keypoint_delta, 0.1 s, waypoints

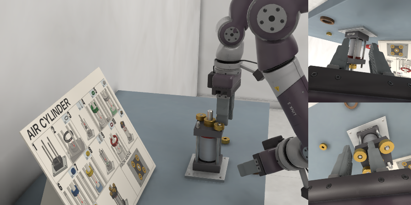R 185 493 1217, 0 100 0, -39 0 -92, 34. L 231 553 1061, -43 58 69, -85 0 -53, 42. Base. Camera 633, 0 35 94, 100 -1 0

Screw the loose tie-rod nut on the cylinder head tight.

R501500505473500504526500496 L501500500499500500499500500
